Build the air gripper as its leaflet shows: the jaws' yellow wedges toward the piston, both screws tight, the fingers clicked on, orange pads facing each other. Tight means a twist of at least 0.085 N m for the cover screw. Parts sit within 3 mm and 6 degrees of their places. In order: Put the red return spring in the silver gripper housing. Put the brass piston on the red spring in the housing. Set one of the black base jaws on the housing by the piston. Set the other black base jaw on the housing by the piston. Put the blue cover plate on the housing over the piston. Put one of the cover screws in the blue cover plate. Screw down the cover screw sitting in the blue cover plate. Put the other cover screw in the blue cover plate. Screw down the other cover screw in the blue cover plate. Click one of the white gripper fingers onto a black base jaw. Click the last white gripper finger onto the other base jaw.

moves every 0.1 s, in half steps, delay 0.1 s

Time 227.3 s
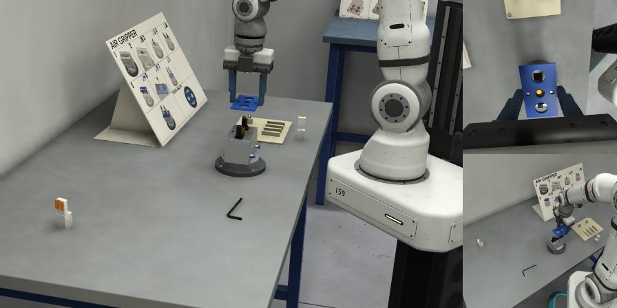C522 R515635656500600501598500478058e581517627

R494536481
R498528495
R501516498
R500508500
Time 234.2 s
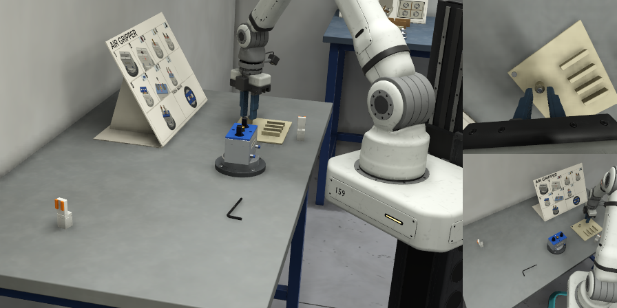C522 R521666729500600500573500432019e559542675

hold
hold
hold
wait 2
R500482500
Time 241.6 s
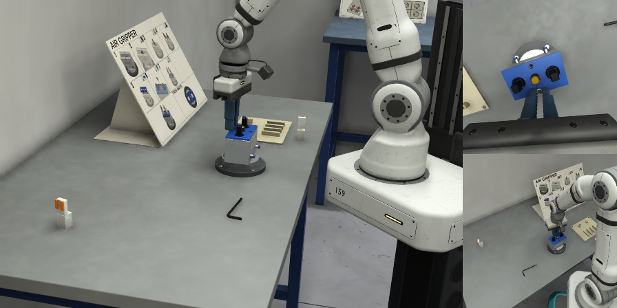C522 R508648655500600500437500423009e567521632

R504500501500602500506
R502500501500520500500
R497500497500432500500
R495500496500390500500
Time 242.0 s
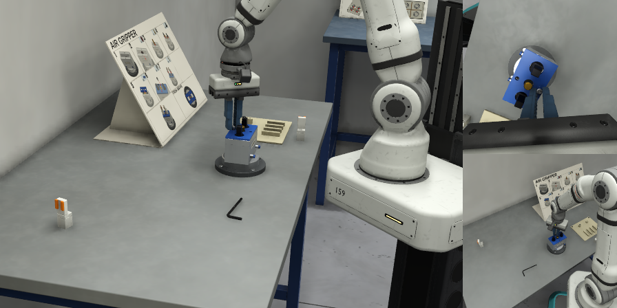C522 R509648656500600500412500453015e567521632

R497500497500380500500
R499498497500380500500
R498498495500382500500
R498500493500382500500
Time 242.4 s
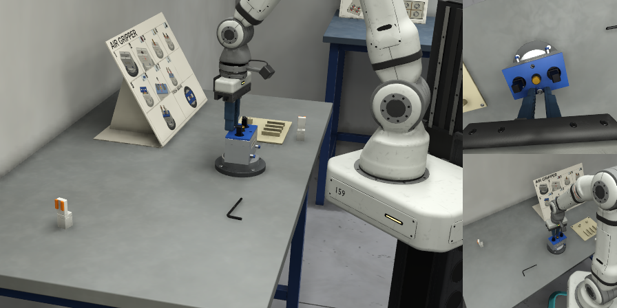C522 R508648655500600500481500402015e567521631

R500502494500380500500
R503500497500380500500
R503500497500398500493
R500500500500480500500
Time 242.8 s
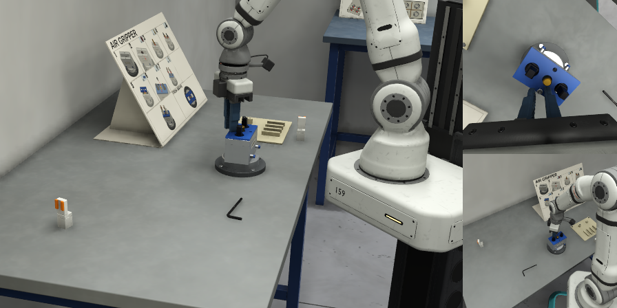C522 R508648654500600500564500423015e567521631

R499502504500570500500
R498500506500612500500
R498500506500620500500
R500500506500620500500
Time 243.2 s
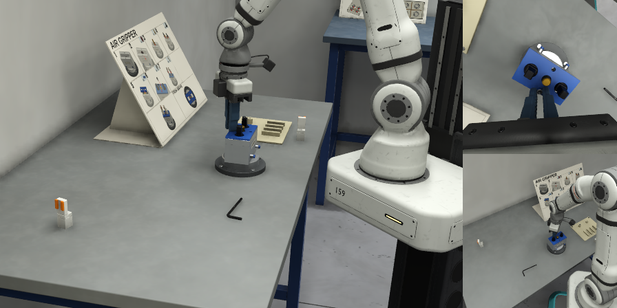C522 R508648654500600500521500402009e567521632

R500500506500620500500
R502500507501618498500
R502500507501618498500
R502500505502618501500
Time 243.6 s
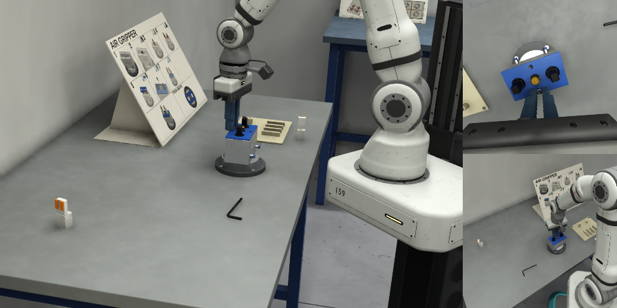C522 R508648655501600500437500423009e566521632

R502500505502604501505
R501500503500520500500
R497500501500430500500
R496500499500388500500
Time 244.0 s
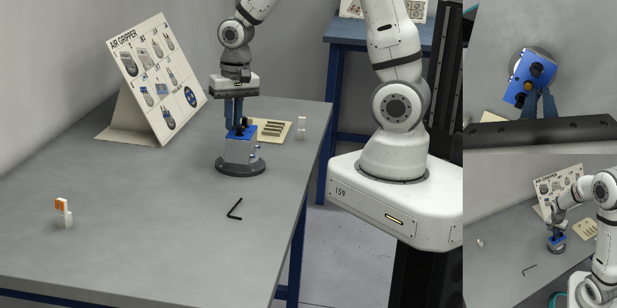C522 R509648656500600500412500453014e567521632

R496500494500382500500
R498500495500382500500
R498500495500380500500
R499500496500380500500
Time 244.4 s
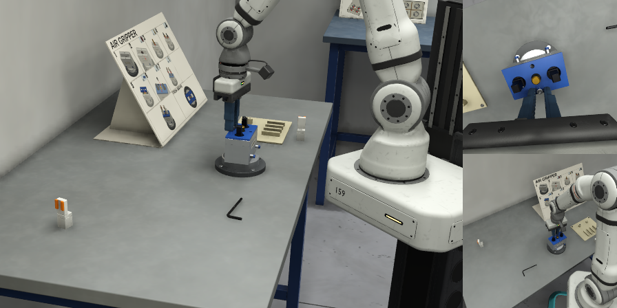C522 R508649655500600500481500402014e566521632

R502500494500382500500
R502500494500382500500
R502500494500398500494
R500500500500480500500
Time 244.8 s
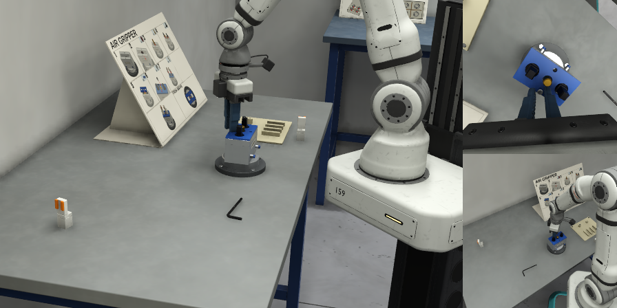C522 R508649654500600500563500423014e567521631

R499500504500568500500
R497498508500612500500
R499498508500620500500
R499498508500622500497
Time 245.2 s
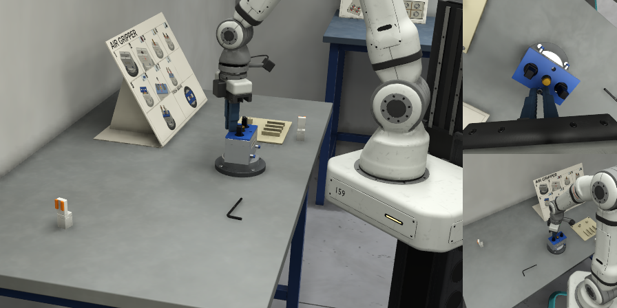C522 R508649654500600500521500402009e566521632

R502498507500622500500
R504498508502620501500
R504498506502620501500
R504498506500620500500
